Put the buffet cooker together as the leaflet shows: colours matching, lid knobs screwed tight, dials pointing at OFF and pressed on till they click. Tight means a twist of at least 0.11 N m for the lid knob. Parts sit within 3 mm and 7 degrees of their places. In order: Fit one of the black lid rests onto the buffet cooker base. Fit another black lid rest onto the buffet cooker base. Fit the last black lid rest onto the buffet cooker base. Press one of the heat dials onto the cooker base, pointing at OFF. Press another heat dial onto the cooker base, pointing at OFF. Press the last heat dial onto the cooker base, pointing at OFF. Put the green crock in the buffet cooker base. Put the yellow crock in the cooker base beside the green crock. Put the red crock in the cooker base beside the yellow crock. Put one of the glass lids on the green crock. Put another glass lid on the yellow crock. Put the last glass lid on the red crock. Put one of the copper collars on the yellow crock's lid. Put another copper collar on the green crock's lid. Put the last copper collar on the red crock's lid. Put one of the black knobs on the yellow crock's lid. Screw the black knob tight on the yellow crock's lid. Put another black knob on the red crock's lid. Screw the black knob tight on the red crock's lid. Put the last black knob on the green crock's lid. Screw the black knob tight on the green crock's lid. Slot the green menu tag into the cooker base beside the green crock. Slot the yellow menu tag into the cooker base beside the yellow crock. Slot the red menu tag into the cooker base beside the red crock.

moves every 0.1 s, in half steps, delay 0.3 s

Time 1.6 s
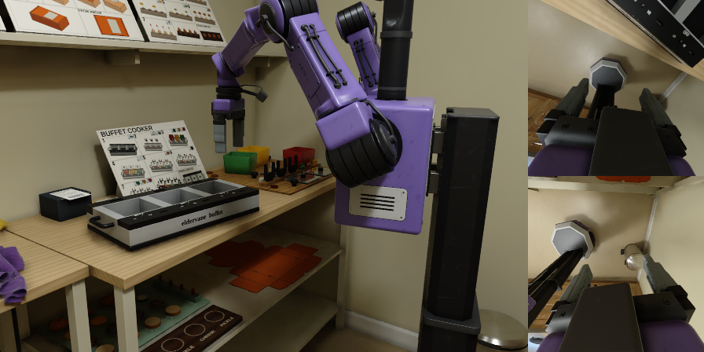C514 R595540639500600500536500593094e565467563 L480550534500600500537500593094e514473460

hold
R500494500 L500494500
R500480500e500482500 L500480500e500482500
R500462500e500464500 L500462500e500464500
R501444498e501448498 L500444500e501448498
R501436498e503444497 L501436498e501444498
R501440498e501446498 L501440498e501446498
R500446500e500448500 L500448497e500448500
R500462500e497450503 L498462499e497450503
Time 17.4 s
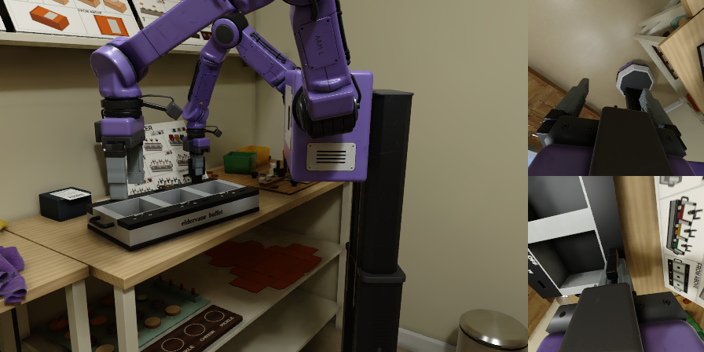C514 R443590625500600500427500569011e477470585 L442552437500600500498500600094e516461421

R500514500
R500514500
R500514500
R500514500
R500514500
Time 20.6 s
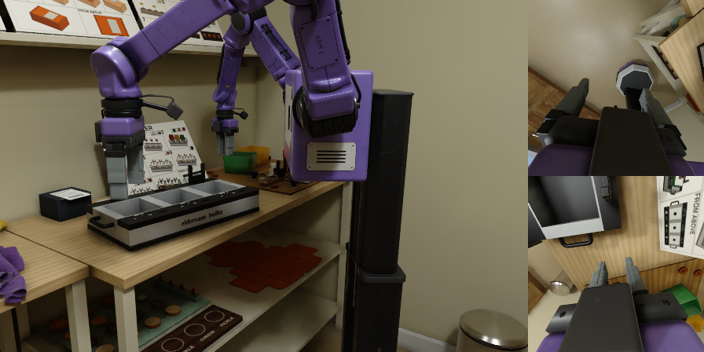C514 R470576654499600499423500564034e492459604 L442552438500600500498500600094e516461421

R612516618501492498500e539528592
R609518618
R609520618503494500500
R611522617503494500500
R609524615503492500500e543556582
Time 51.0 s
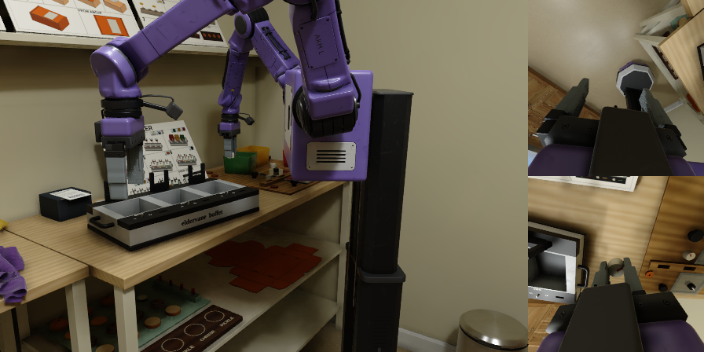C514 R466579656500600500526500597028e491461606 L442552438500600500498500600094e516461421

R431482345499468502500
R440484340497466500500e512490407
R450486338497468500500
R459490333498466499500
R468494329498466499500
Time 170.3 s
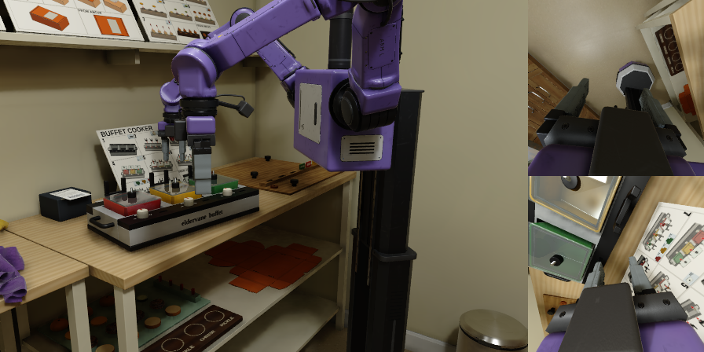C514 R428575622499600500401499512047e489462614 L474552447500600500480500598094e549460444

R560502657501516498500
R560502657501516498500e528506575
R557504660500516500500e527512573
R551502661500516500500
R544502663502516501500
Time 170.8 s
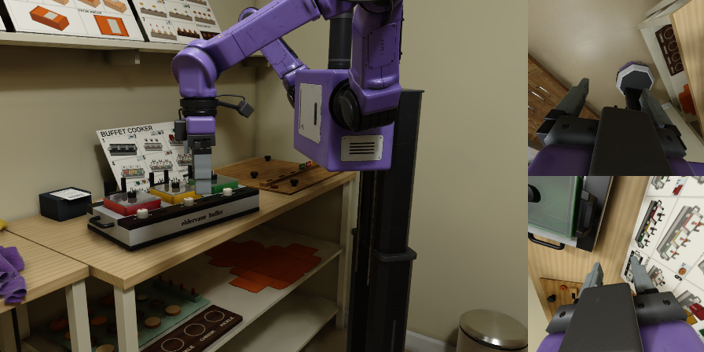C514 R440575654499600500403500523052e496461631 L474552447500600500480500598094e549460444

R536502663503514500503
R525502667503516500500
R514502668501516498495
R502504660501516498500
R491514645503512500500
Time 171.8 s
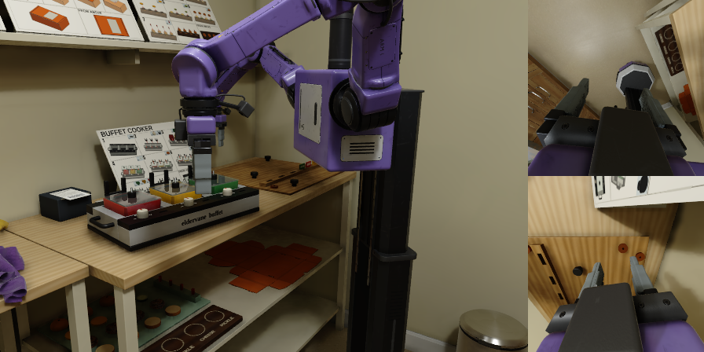C514 R448582715500600499409501541050e498486662 L474552447500600500480500598094e550460444

R498602509
R497560503
R497528500
hold
hold
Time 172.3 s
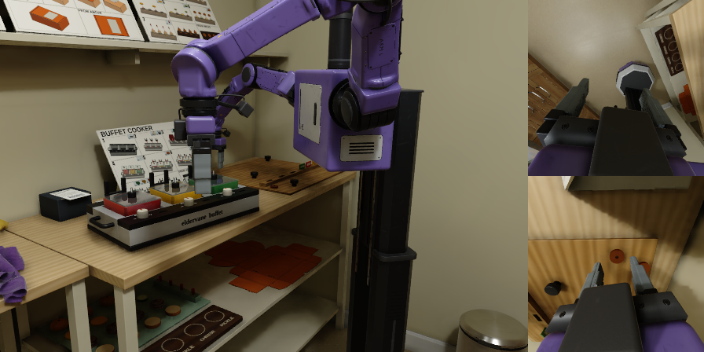C514 R448607720500600500409500542050e494506667 L474552447500600500480500598094e550460444

hold
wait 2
R500514500
R497528500
R499538502498500499500
R497536500
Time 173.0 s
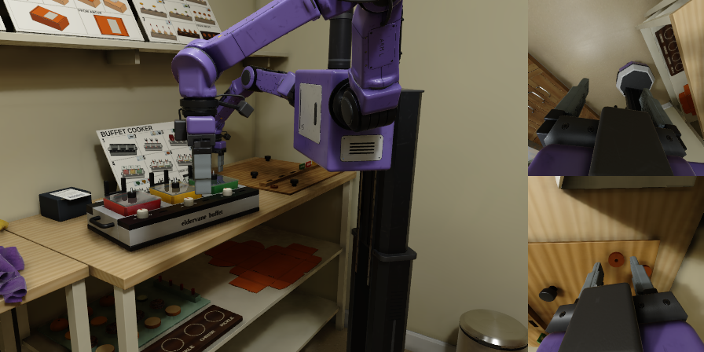C514 R447608720499600500409499542050e494507667 L474552447500600500480500598094e549460444

R500524500
hold
hold
hold
hold
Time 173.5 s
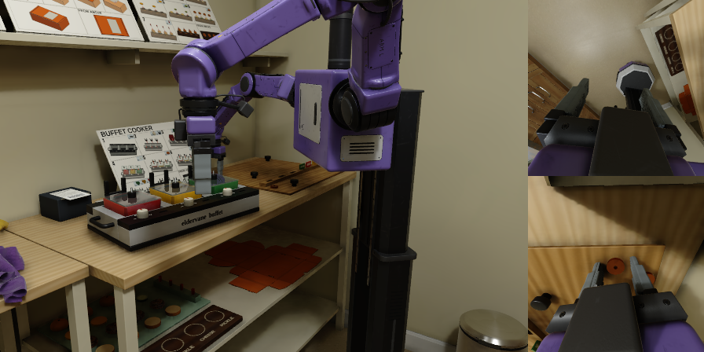C514 R447614720500600499409500542050e493513667 L474552447500600500480500598094e549460444

R499500502500500500460
R500500500500500500460
R500500500501500498460
R500500500500500500490
R500500500500500500490
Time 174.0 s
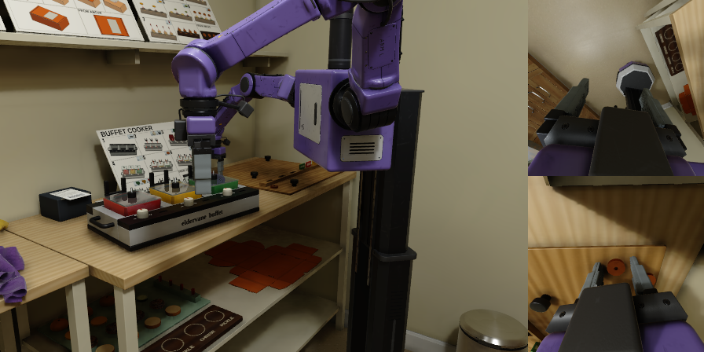C514 R447614720500600500409500542033e493513667 L474552447500600500480500598094e549460444

R500500500500500500490
hold
hold
hold
hold
R500474500
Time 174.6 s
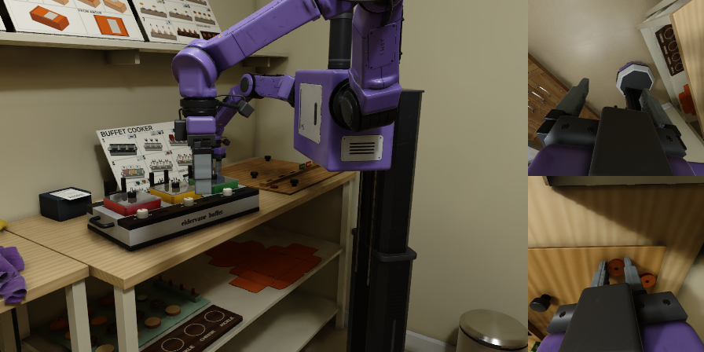C514 R447614720500600500409500542031e493513667 L474552447500600500480500598094e549460444

R500444500
R500400497e511416494
R502368494e512398486
R501344490
R502336486
R501342477
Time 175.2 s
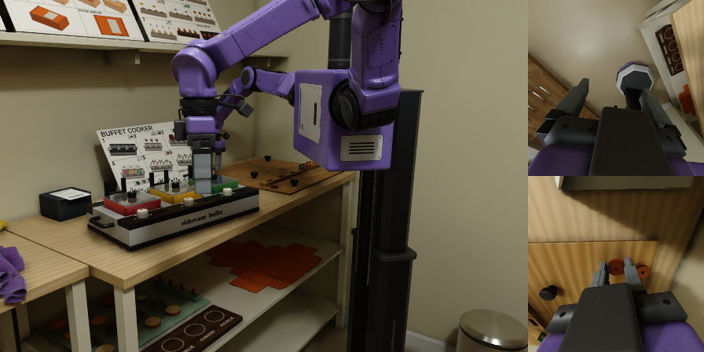C514 R447601720500600500409500541031e494502666 L474552447500600500480500598094e549460444

R499358465
R495398438
R492440408
R489472375
R486486351
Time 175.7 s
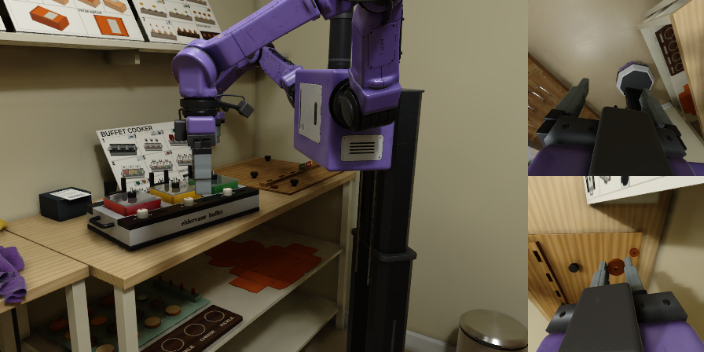C514 R446571714499600501409499542031e499480659 L474552447500600500480500598094e549460444

R485490337
R486492329
R485492328
R485494328e496454407
R486494329e496462404
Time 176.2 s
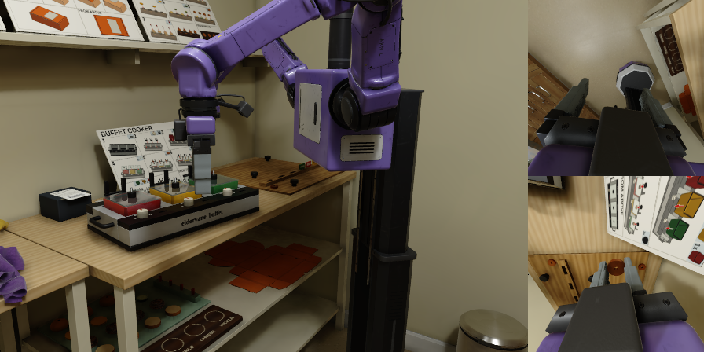C514 R444567685500600501409500542031e500464643 L474552447500600500480500598094e549460444

R486496329
R485496328
R485496328
R485498328
R486500329
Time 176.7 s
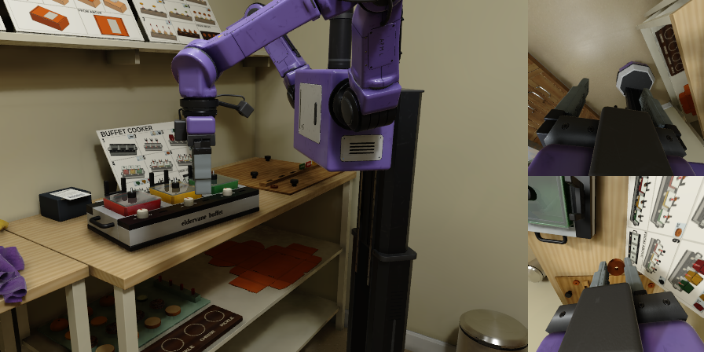C514 R440565650500600501409500542031e499456624 L474552447500600500480500598094e549460444

R486504329e498498408
R486508329
R485514328
R486522329
R485538337
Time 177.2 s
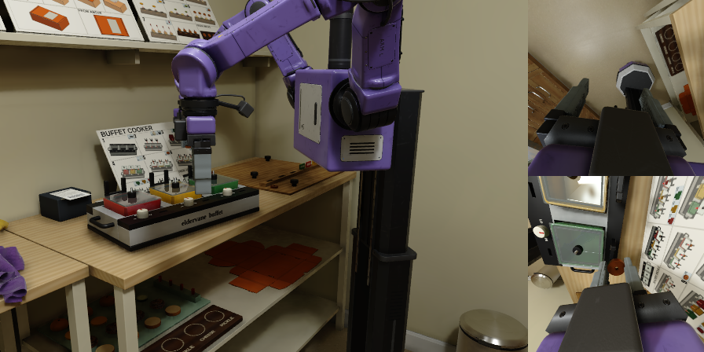C514 R437565615500600501409500542031e499454605 L474552447500600500480500598094e549460444

R488554352
R492566390
R497568434
R499550470499498502500
R501528490
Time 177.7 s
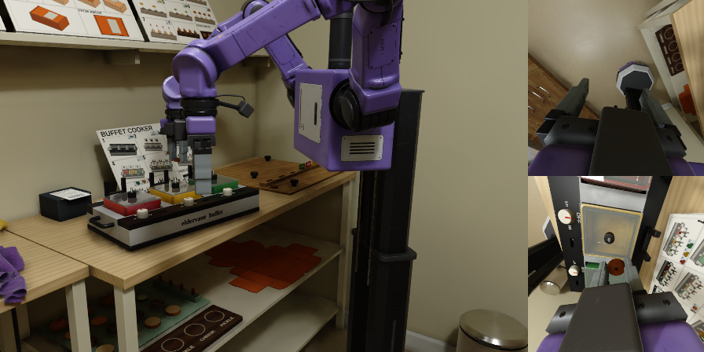C514 R434573584500600501409500542031e495460589 L474552447500600500480500598094e549460444

hold
hold
hold
R501502498
R500504500
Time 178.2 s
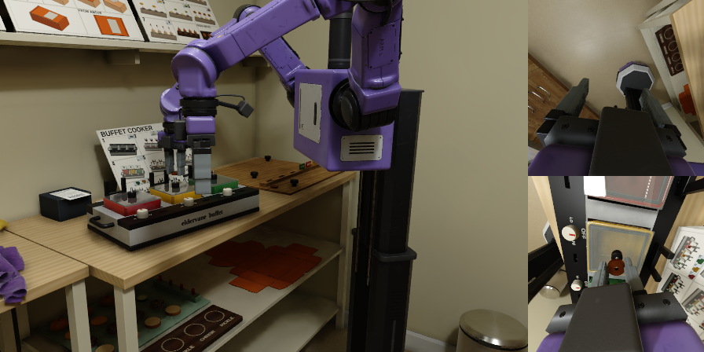C514 R434579580500600500409499541031e492463587 L474552447500600500480500598094e549460444

R500508500e497506492
R497512500498502499500
R497514500
R496514499
R497514500
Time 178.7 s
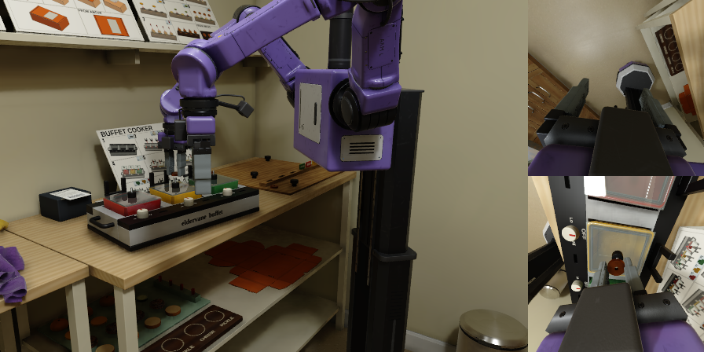C514 R434580580500600500409500541031e491464586 L474552447500600500480500598094e549460444

R498514499
R500514500
R500514500
R500514500
R500514500
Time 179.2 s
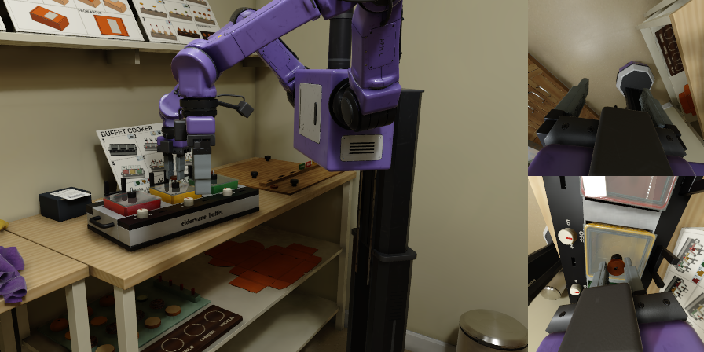C514 R433583580500600500409500542031e489466586 L474552447500600500480500598094e549460444

R500514500
R500514500
R500514500
hold
R500500500
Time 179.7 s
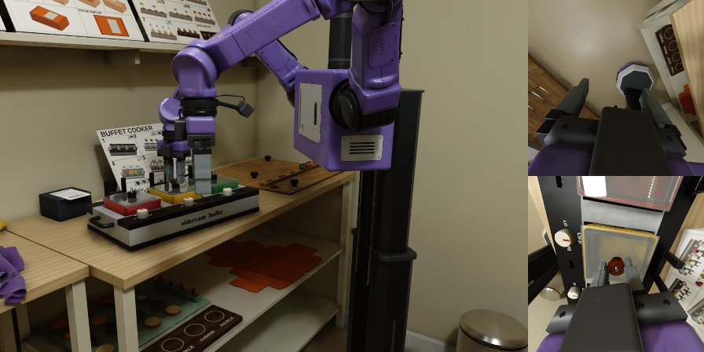C514 R433586580500600500409500542031e488468586 L474552447500600500480500598094e549460444

hold
hold
hold
hold
hold
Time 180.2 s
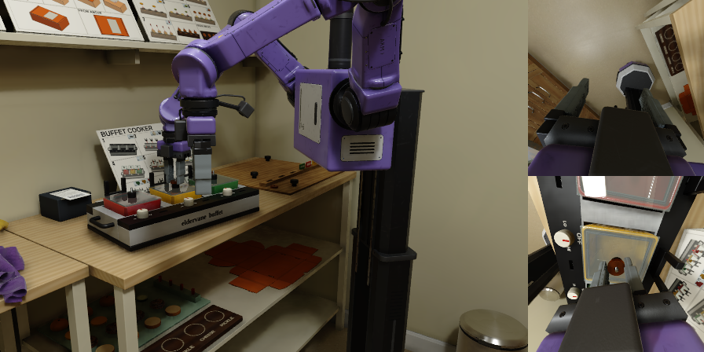C514 R433586580500600500409500542031e488467586 L474552447500600500480500598094e549460444

R500500500500500500515
hold
R502500501
hold
hold
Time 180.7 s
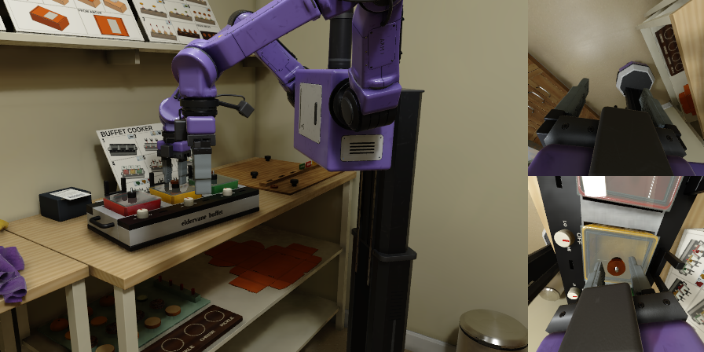C514 R433586580500600500409500542046e488468586 L474552447500600500480500598094e549460444

R500500500
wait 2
R502482504500502500504
R503464515500506500500
R509452550500524500500
R518454589500546500500
R526464626500568500500
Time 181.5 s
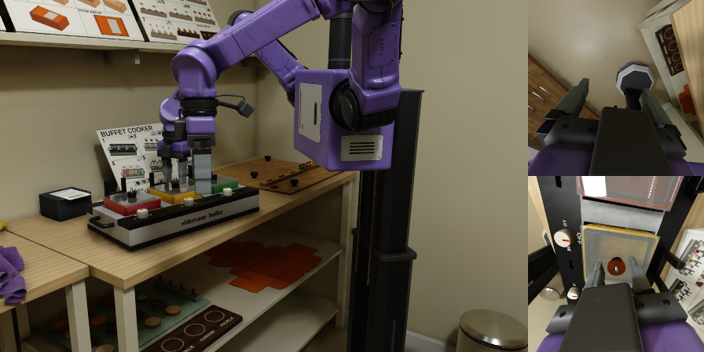C514 R433585580500600500409500542050e489466586 L474552447500600500480500598094e549460444

R533474645501580498500
R541484652501586498500e517478538
R548488652501588498500e513482537
R555492651500590500500e510486538
R559494649500590500500
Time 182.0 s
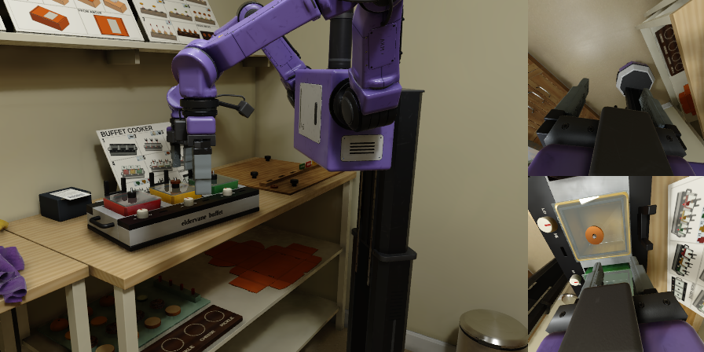C514 R438576601500600500432500574050e494459595 L474552447500600500480500598094e549460444

R565498648501590498500
R569500647501588498500
R574502643501588498500
R580504640503588500500
R585508634503588500500
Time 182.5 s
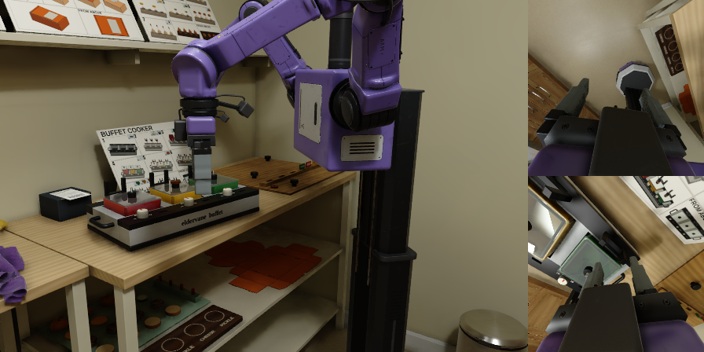C514 R449575633500600499491501600050e496457604 L474552447500600500480500598094e549460444

R584512626501582498500
R573520602501562498500e485516551
R554524575501538498500e483516544
R530520545503518500500e488512526
Re494506513
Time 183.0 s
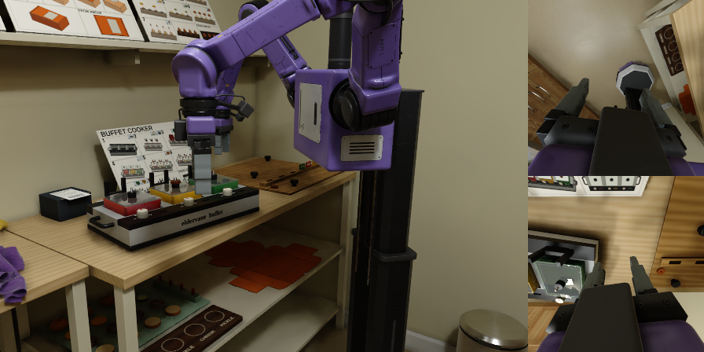C514 R466576660500600499550501586050e495457617 L474552447500600500480500598094e549460444

hold
R503500500501500498500
hold
hold
B497500500
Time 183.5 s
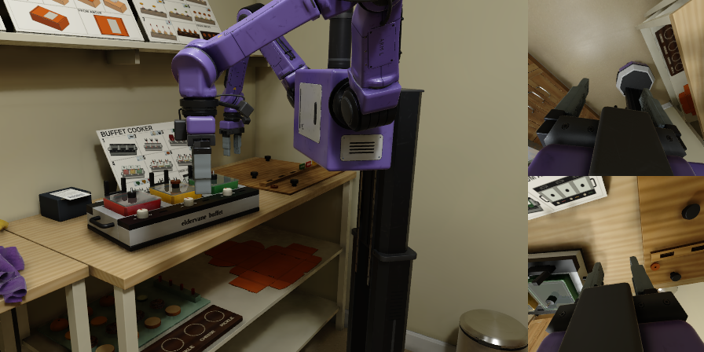C514 R471579668500600500560501580050e494459620 L474552447500600500480500598094e549460444

B486500502
B471500503
B457500502
B447500501
B439500503
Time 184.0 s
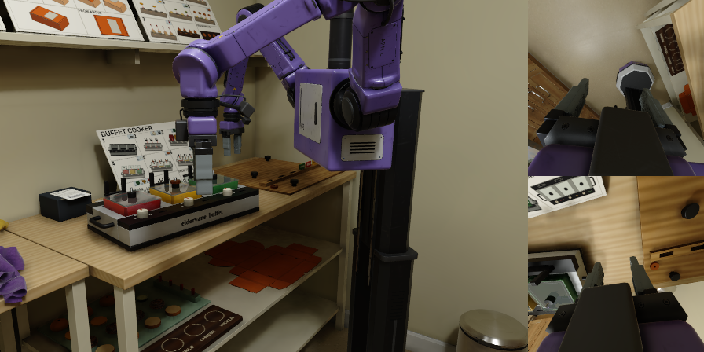C514 R472580667501600500559500581050e498459620 L477553446501600500479500598094e556460445

B436500505
B439501505
B446501505
B456501505
B469501505
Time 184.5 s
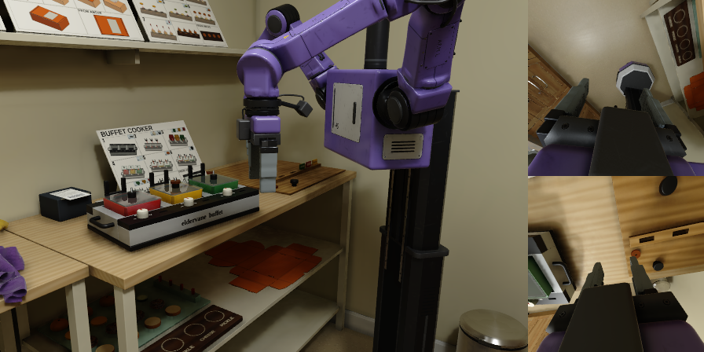C514 R499579672500600500558500582050e525459625 L509552451500600500477500597094e587460451

B485501503
hold
hold
hold
hold
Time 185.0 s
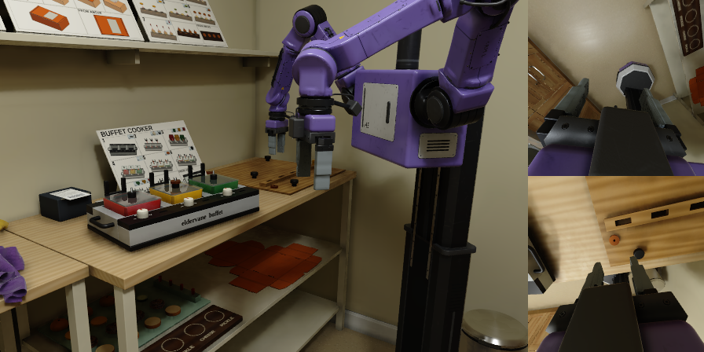C514 R516579675499600500557500582050e538459628 L527552454499600500476500597094e601460454

hold
R504498501
hold
hold
hold
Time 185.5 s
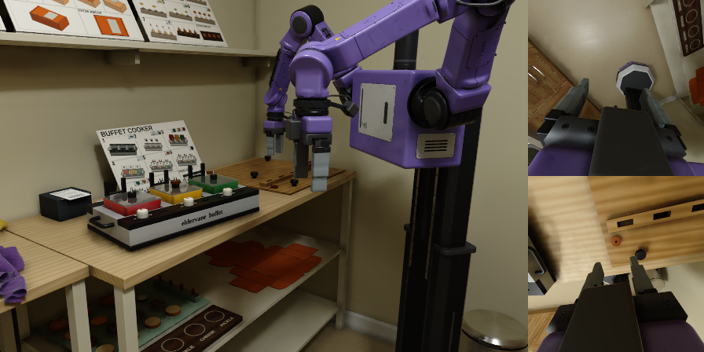C514 R514579674500600500557500582050e538459628 L526552454500600500476500597094e601460454

hold
hold
hold
R500528500 B500500500
R500560500
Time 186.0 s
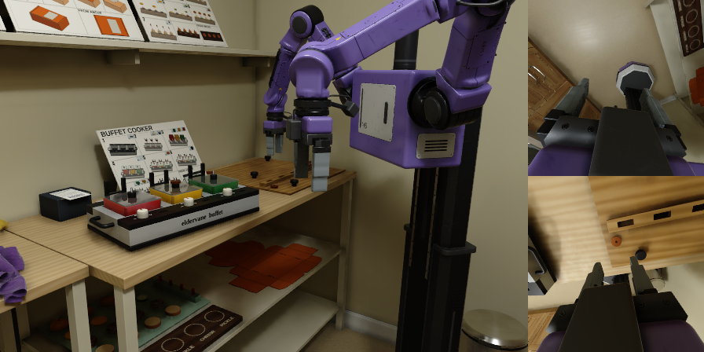C514 R513579674500600500557500582050e538459628 L526552453500600500476500597094e601460454

R502606501
R502632504
R502632504
R503608503
R502566501
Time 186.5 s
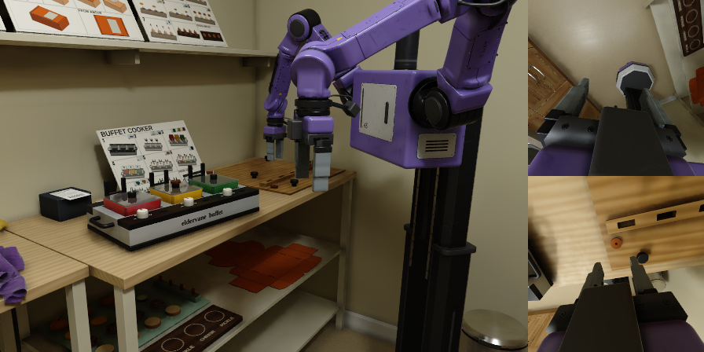C514 R514590674500600500557500582050e532466636 L526552453500600500476500597094e602460454

hold
hold
hold
hold
hold
